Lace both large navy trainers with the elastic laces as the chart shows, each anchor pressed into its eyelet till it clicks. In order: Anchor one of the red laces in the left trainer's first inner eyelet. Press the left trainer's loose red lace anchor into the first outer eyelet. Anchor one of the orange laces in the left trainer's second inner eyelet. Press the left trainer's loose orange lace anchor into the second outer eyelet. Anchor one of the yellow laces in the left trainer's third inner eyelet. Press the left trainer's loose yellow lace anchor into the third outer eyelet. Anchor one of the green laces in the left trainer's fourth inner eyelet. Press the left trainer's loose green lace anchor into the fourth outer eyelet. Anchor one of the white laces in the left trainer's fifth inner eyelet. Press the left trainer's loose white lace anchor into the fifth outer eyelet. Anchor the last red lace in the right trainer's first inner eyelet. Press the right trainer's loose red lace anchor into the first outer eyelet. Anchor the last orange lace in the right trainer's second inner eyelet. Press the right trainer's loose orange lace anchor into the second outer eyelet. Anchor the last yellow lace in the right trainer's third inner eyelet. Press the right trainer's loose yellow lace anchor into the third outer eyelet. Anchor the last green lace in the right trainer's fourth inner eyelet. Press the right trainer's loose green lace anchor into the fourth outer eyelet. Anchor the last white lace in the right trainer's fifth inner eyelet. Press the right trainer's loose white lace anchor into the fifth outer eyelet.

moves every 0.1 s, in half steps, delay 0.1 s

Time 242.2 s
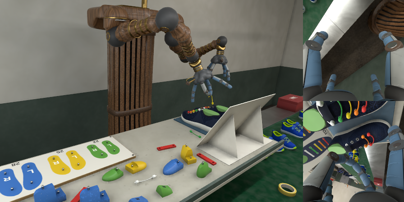C518 R600596596550586489540489591000t500492663i631500669m500509664r369500669e515488525 L639585703500600500421500438196t500610679i610500679m500390679r390500679e580556778

R537522503492466526500
R518522499494466529500
R503528498495470526500
R491532496498480515500
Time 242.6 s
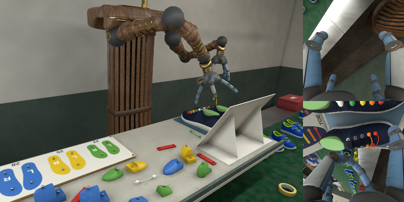C518 R609602597535593494516501599000t500492663i631500669m500509664r369500669e522485533 L639585703500600500421500438196t500610679i610500679m500390679r390500679e580556778

R482534494
R474530488500506496500e498516492
R469524488503514489500e489512486
R467516487505520481500
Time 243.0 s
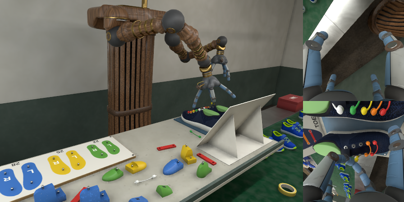C518 R606609596533594494513502599000t500492663i631500669m500509664r369500669e523489532 L639585703500600500421500438196t500610679i610500679m500390679r390500679e580556778

R465510484504524476500
R466506483504524476500
R470506485503524477500
R478506490503518482500
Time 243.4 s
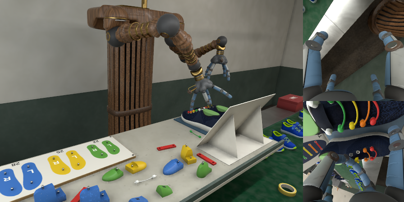C518 R600611592547588491529494595000t500492663i631500669m500509664r369500669e517494525 L639585703500600500421500438196t500610679i610500679m500390679r390500679e580556778

R485502495503510489500e492520491
hold
R496498500499502498500
hold
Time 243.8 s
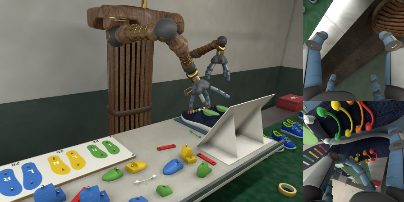C518 R598612591552584488536491593000t500492663i631500669m500509664r369500669e514499522 L639585703500600500421500438196t500610679i610500679m500390679r390500679e580556778

hold
hold
hold
R498502501
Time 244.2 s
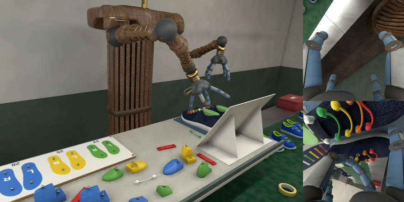C518 R598612591553584488536491593000t500492663i631500669m500509664r369500669e514499522 L639585703500600500421500438196t500610679i610500679m500390679r390500679e580556778

R500504500
R500504500
R498502501
R497504499
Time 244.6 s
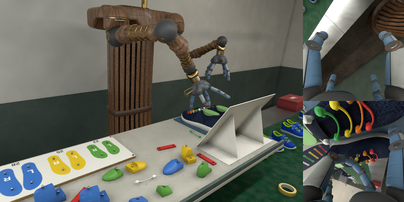C518 R598613591553584488536491593000t500492663i631500669m500509664r369500669e515500522 L639585703500600500421500438196t500610679i610500679m500390679r390500679e580556778

R496504500
R492502502
R489498502
R489498502
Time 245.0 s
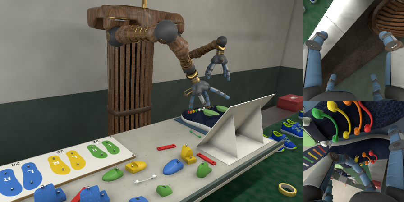C518 R598614591552584488536491593000t500492663i631500669m500509664r369500669e515501522 L639585703500600500421500438196t500610679i610500679m500390679r390500679e580556778

R489500502
R489502502
R489502502
R489502502
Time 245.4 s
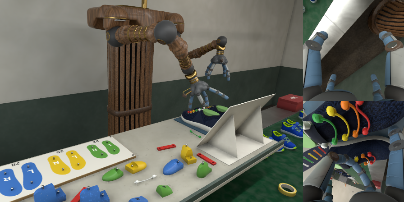C518 R596614591553584488536491593000t500492663i631500669m500509664r369500669e514502522 L639585703500600500421500438196t500610679i610500679m500390679r390500679e580556778

R491500501
R497498499
R502496499
hold
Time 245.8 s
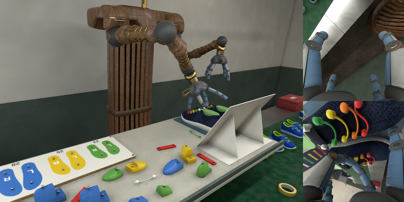C518 R595614591553584488536491593000t500492663i631500669m500509664r369500669e514502521 L639585703500600500421500438196t500610679i610500679m500390679r390500679e580556778

R498498501
hold
hold
hold
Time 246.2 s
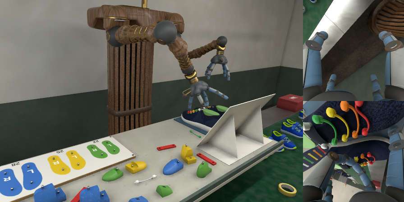C518 R596614591553584488536491593000t500492663i631500669m500509664r369500669e514502521 L639585703500600500421500438196t500610679i610500679m500390679r390500679e580556778

R497496499
R498492501
R497492502
R496492500
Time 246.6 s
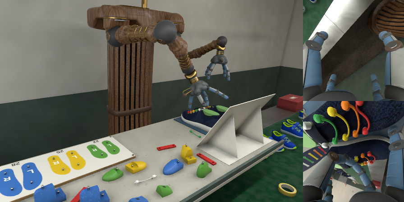C518 R596613591553584488536491593000t500492663i631500669m500509664r369500669e514502521 L639585703500600500421500438196t500610679i610500679m500390679r390500679e580556778

hold
hold
hold
R502498499
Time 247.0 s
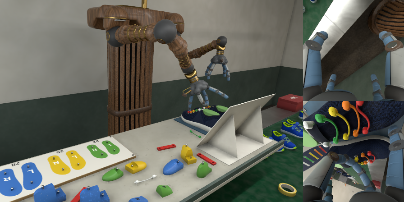C518 R596613591553584488536491593000t500492663i631500669m500509664r369500669e514501521 L639585703500600500421500438196t500610679i610500679m500390679r390500679e580556778

R509498499
R511498498
R508498498
R503498498
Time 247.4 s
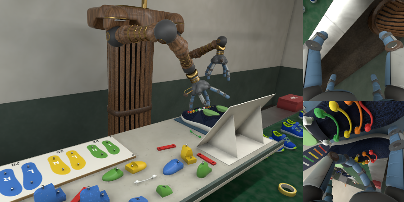C518 R598613591552584488536491593000t500492663i631500669m500509664r369500669e514501522 L639585703500600500421500438196t500610679i610500679m500390679r390500679e580556778

R500502500
R497504499
R496504500e504500502
R491502501e505494504
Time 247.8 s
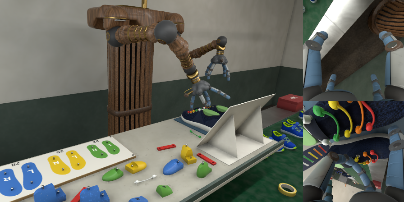C518 R599613590552584488536491593000t500492663i631500669m500509664r369500669e515502522 L639585703500600500421500438196t500610679i610500679m500390679r390500679e580556778

R488498503e500500500
R488498503e500500500
R488502503e499504498
R489500502
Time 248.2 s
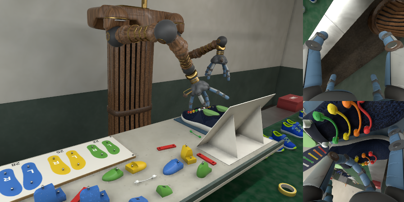C518 R597614591553584488536491593000t500492663i631500669m500509664r369500669e514501522 L639585703500600500421500438196t500610679i610500679m500390679r390500679e580556778

R489502502
R492500502
R492502502
R497498499
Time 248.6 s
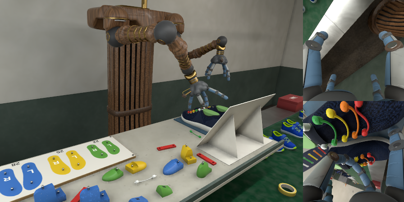C518 R595614591553584488536491593000t500492663i631500669m500509664r369500669e514502521 L639585703500600500421500438196t500610679i610500679m500390679r390500679e580556778

R502496499
hold
hold
hold
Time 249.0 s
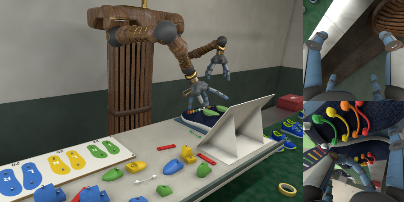C518 R596614591552584488536491593000t500492663i631500669m500509664r369500669e514502522 L639585703500600500421500438196t500610679i610500679m500390679r390500679e580556778

R497496499
R497492499
R497492502
R497494502
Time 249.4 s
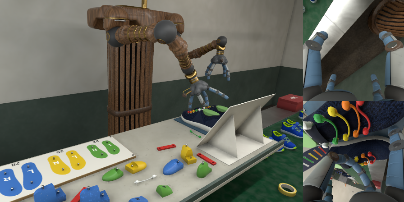C518 R596613591553584488536491593000t500492663i631500669m500509664r369500669e514501521 L639585703500600500421500438196t500610679i610500679m500390679r390500679e580556778

hold
hold
R497498499
hold
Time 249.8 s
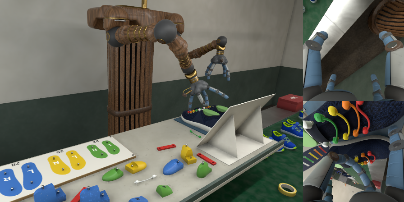C518 R596613591553584488536491593000t500492663i631500669m500509664r369500669e514501522 L639585703500600500421500438196t500610679i610500679m500390679r390500679e580556778

hold
hold
R502498499
R506496499
